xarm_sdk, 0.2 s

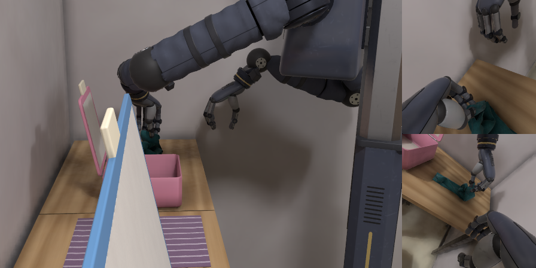R 349 -179 84, 0 -1 -100, 94 35 -1, 38, tips 15 20 124, 21 73 125, 4 73 125, -12 74 121, -28 76 109. L 527 -57 69, 0 0 -100, -6 100 0, 0, tips 16 -43 122, 22 -57 126, 4 -54 124, -12 -50 122, -27 -52 109. Base. Camera -138 1306 510, 34 -90 -28, -94 -35 1
right.set_servo_cartesian([348.6, -178.9, 83.8, -179.7, 0.4, 110.7])
right.set_gripper_position(336)
right.move_thumb(14.9, 20.3, 124.4)
right.move_index(20.8, 73.4, 125.1)
right.move_middle(3.9, 73.0, 125.3)
right.move_ring(-12.3, 73.7, 121.5)
right.move_little(-27.8, 75.8, 108.9)
left.set_servo_cartesian([526.5, -56.7, 68.8, 179.9, 0.0, -176.4])
left.set_gripper_position(0)
left.move_thumb(16.4, -43.4, 122.4)
left.move_index(22.4, -57.2, 125.5)
left.move_middle(3.8, -54.1, 124.2)
left.move_ring(-12.4, -49.8, 121.8)
left.move_little(-27.3, -52.0, 109.5)
base.move(0.0, 0.0, 0.0)

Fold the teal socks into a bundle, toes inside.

right.set_servo_cartesian([348.6, -179.0, 83.7, -179.7, 0.4, 110.7])
right.set_gripper_position(337)
right.move_middle(3.8, 73.6, 125.2)
right.move_ring(-12.3, 73.7, 121.4)
right.move_little(-27.7, 75.9, 108.9)
left.set_servo_cartesian([524.9, -49.1, 65.1, 179.9, -0.1, -175.0])
left.move_thumb(17.8, -62.3, 113.4)
left.move_index(20.4, -42.3, 119.4)
left.move_middle(4.3, -48.7, 121.6)
left.move_little(-27.2, -52.5, 109.5)
base.move(0.1, 0.0, 0.0)
